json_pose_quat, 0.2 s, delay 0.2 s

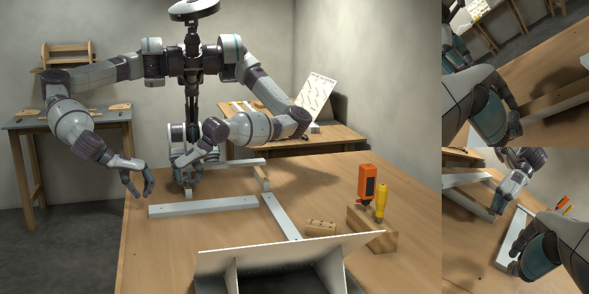R 739 -271 879, 0 20 -98, 0 98 20, 8, tips 22 44 154, 30 73 155, 6 72 154. L 632 -97 838, 0 0 -100, -12 99 0, 0, tips 24 -45 133, 28 -67 135, 9 -55 81. Base. Camera 2153 -198 1496, -94 15 -31, 16 99 -3
{"right": {"position": [0.739, -0.271, 0.879], "rotation": [0.001, 0.001, 0.995, 0.099], "gripper": 0.008, "thumb": [0.022, 0.044, 0.154], "index": [0.030, 0.073, 0.155], "middle": [0.006, 0.072, 0.154]}, "left": {"position": [0.632, -0.097, 0.838], "rotation": [0.000, 0.060, -0.998, -0.001], "gripper": 0.000, "thumb": [0.024, -0.045, 0.133], "index": [0.028, -0.067, 0.135], "middle": [0.009, -0.055, 0.081]}, "base": [0.000, 0.000, 0.000]}

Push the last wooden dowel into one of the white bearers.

{"right": {"thumb": [0.021, 0.044, 0.154]}, "left": {"position": [0.631, -0.098, 0.837], "thumb": [0.024, -0.048, 0.132], "index": [0.029, -0.064, 0.133], "middle": [0.008, -0.055, 0.080]}}
